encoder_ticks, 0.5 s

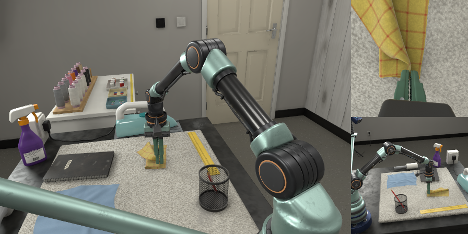R joints -20 51 74 55 30, 483 181 809, 0 0 -100, -16 -99 0, 2. Camera -256 231 1293, 90 -14 -40, -17 -99 -4
1815,2632,2891,2669,2388,2

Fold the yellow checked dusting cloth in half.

1819,2638,2899,2656,2384,44
